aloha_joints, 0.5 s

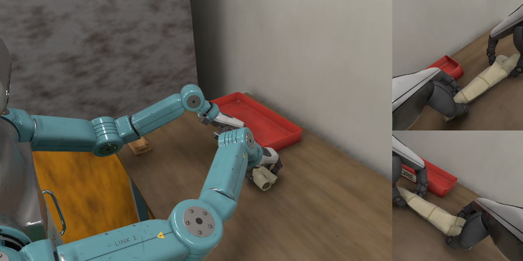R joints 80 -1 -69 50 40 -59 58, 680 43 897, 1 26 -97, 100 -2 1, 35, tips 15 20 125, 21 64 126, 4 75 125. L joints 62 16 -25 64 38 -70 13, 689 179 898, -2 -25 -97, -99 12 -1, 23, tips 15 -24 125, 21 -66 126, 5 -59 126. Torso joints 269. Base. Camera 224 -611 1547, 33 78 -52, 89 -44 -9
[1.086, 0.280, -0.443, 1.120, 0.668, -1.229, 0.235, 0.24, 0.015, -0.024, 0.125, 0.021, -0.066, 0.126, 0.005, -0.059, 0.126, 1.399, -0.025, -1.203, 0.871, 0.704, -1.029, 1.016, 0.36, 0.015, 0.020, 0.125, 0.021, 0.064, 0.126, 0.004, 0.075, 0.125, 0.269, 0.000, 0.000, 0.000]

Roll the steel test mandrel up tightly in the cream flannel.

[1.083, 0.280, -0.443, 1.114, 0.669, -1.230, 0.234, 0.05, 0.015, -0.027, 0.124, 0.021, -0.064, 0.126, 0.004, -0.050, 0.126, 1.399, -0.028, -1.202, 0.865, 0.707, -1.029, 1.013, 0.14, 0.015, 0.022, 0.125, 0.021, 0.058, 0.125, 0.005, 0.066, 0.125, 0.268, 0.000, 0.000, 0.000]
